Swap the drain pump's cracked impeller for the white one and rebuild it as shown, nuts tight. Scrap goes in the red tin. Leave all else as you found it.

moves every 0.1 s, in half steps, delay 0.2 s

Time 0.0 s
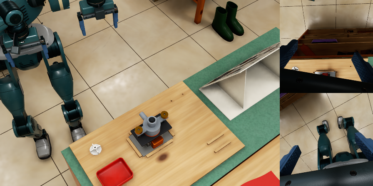C554 R394718447498600500407498464110e333676404 L455706476501600498593499536110e483662544

hold
B501501501
B503505503
B505510505
B508514508
B511519511
B514523514
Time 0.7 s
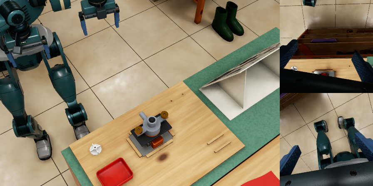C554 R397718447498600500407498463110e337676403 L457706476502600498593499537110e485662545

B516527516
B518530517
B519533519
B520535520
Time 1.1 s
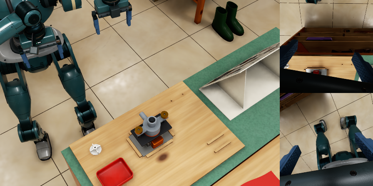C554 R410718446498600500409498459110e352676401 L470706478502600498591499540110e494662548

B521536521
B521537522
B521538522
B522538522
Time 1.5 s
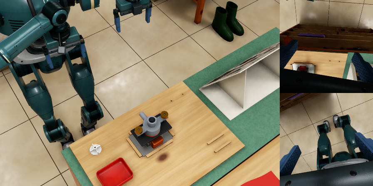C554 R431718447498600500411498454110e375676398 L488706482502600498589499546110e508662553

B522538522
B520536521
B519533519
B518531518
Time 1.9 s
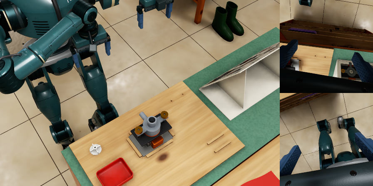C554 R456718449498600500415498448110e407676397 L511706489502600498585500552110e527662562

B516528516
B514524514
B512520512
B509515509
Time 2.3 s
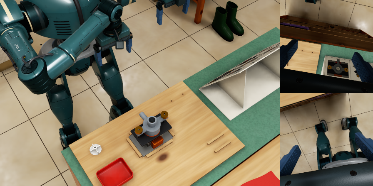C554 R472718452498600500417498444110e423676397 L525706494502600498583500556110e536662567

B506511506
B504506504
hold
hold
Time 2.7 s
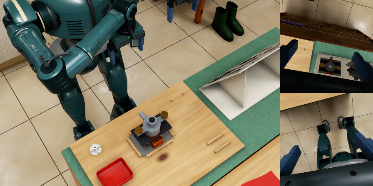C554 R482718454498600500419498441110e435676397 L534706498502600498581500559110e543662571

hold
hold
hold
hold
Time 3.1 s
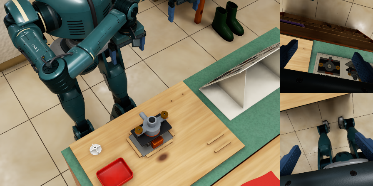C554 R482718454498600500419498441110e435676397 L534706498502600499581499559110e543662571

hold
E495501
E475506
E444513
E410521
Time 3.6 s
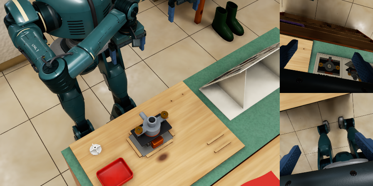C554 R482718454498600500419498441110e435676397 L534706498502600499581499559110e543662571

E382528
E367532
E368532
E384528
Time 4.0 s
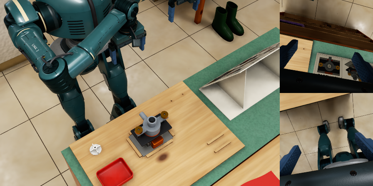C554 R482718454498600500419498441110e435676397 L534706498502600499581499559110e543662571

E414520
E450512
hold
hold
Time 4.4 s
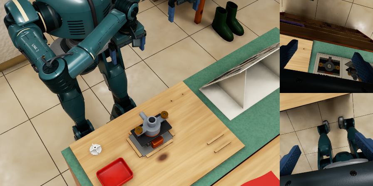C554 R482718454498600500419498441110e435676397 L534706498502600498581499559110e543662571

hold
hold
hold
hold
hold
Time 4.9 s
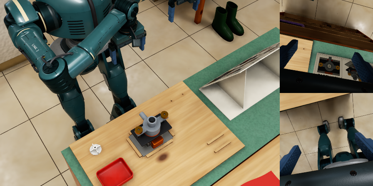C554 R482718454498600500419498441110e435676397 L534706498502600498581499559110e543662571

hold
L501502498497498503500
L502504494495496507500
L503506493493496508500e503518503
L504508489492494510500e504520508
L503508486489494513500e506528502
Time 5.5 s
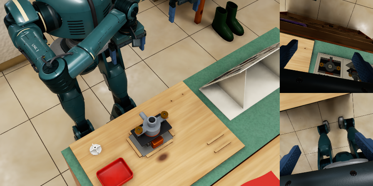C554 R482718454498600500419498441110e435676397 L534707497499600496580503560110e544665571

L504510482488492515500e510538502
L504512478487492517500e513544499
L502514473487494519500e515546493
L498516465486494520500e519552490
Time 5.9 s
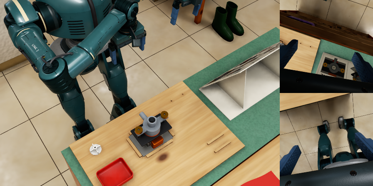C554 R482718454498600500419498441110e435676397 L535709494489599488575516564110e545671572

L496518460485496522500e520550480
L493516455487498523500e522552474
L489516449487500523500e523552466
Re499498502 L485516443489502524500e524546458
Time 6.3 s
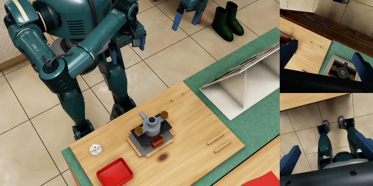C554 R482719454498600500419498441110e435676397 L534712486474594477569535563110e549681570

L481516437492504522500e528538448
L475512431493506519500e529532440
L468512431496508516500e527526433
L465512429498510512500e525516426
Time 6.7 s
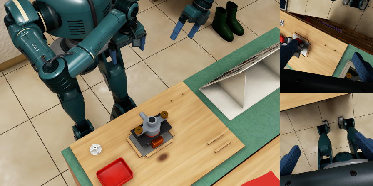C554 R482718454498600500419498441110e435676397 L530716471457585471563552558110e556693557

L462512430501512509500e523506421
L461512432502512505500e519492420
L460512436504512500500e516478418
L460512440508512495500e512468417
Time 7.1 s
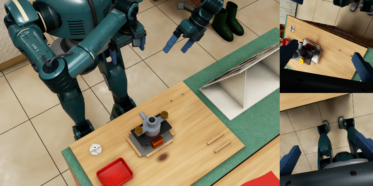C554 R482718454498600500419498441110e435676397 L523718458449582475563556554110e560695544

L465514444510510491500e507460419
Re500500500 L471516451509508486500e500452425
L478516456509506482500e494446430
L487514461510506478500e490438436
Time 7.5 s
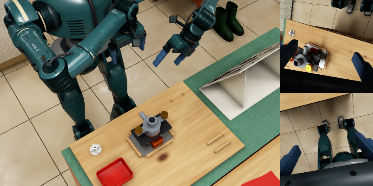C554 R482719454498600500419498441110e435676397 L514721444452587486571548552110e562686522

L497514467508504478500e484434445
L507514470507500475500e481438452
L514510473508498473500e477438457
L521506478508498473500e474438460
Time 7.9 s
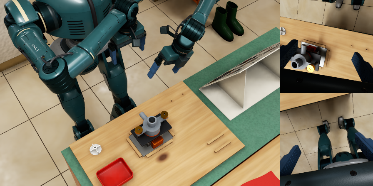C554 R482718454498600500419498441110e435676397 L513724437465593493579534552110e560676512

L527504480505498474500e474442471
L530500483503496475500e474446478
L530498488502496477500e475452482
L529496490503496480500e477460487
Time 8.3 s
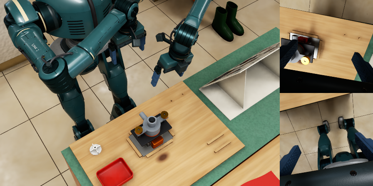C554 R482718454498600500419498441110e435676397 L518726433484599497582515555110e555663503

L527494491502496484500e481468489
L522494493500496487500e484474492
L516494497500496489500e487480495
L509496499500498494500e493488497
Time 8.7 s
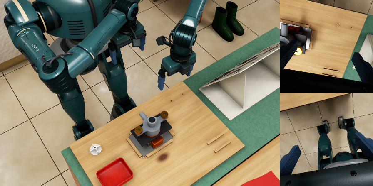C554 R482718454498600500419498441110e435676397 L524725430498600498582503557110e550654500

hold
hold
hold
L500500500
R498500499500500500460
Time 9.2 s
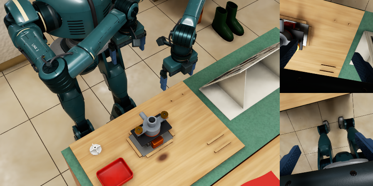C554 R482718454498600500419498441110e435676397 L525724430501600499581500558110e548651500

R491500484500500500460e481492489
R481502461500500500460e456482475 L501500498500500500460
R468502437500500500460e436488465 L491502484500500500460
R457504420500500500460e421502460 L477506466500500500460
R451506413500500500461e411516458 L463510445501500498460
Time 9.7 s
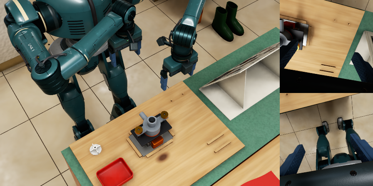C554 R479719448498600500419498441087e430674395 L526724430501600498581500558105e548652500

R450508411 L454512429501500498460
R452506412 L449512425500500500462
R452506412 L452510429
R454506412 L462508443
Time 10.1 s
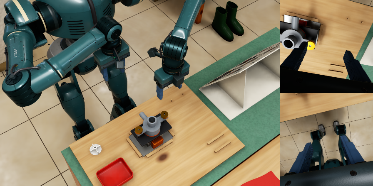C554 R469720430498600500419498441051e412677386 L517726417502600499581499558069e542653488

R454506412 L470508459
R453504414 L485506477
R453502414
R453502414
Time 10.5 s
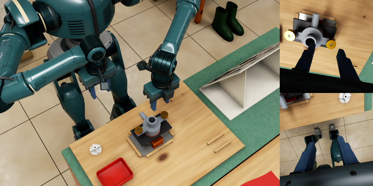C554 R459721411498600500419498441044e393681383 L509728406502600499581499558044e534656476

R455502419
R462502435
R473504452e466500506
R486502474e482496504 L500500500
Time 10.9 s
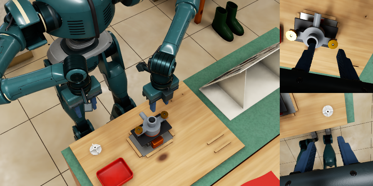C554 R449722393498600500419498441044e378684384 L509728406502600499581499558044e534657475

R495500490
L500500500
hold
L500500500
L512510502
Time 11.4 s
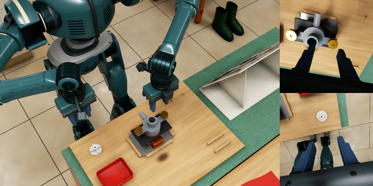C554 R446722388498600500419498441044e373683385 L509728406502600499581499558044e534657475

L528524506e510506508
L531536507
L522544504
L510550502
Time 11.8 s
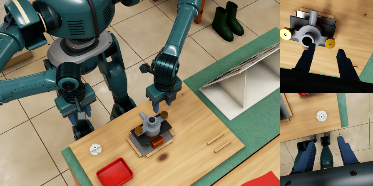C554 R446722388498600500419498441044e373684385 L513732407502600499581499558044e535658475

L502552501
L500542500
L500530500
L500516500
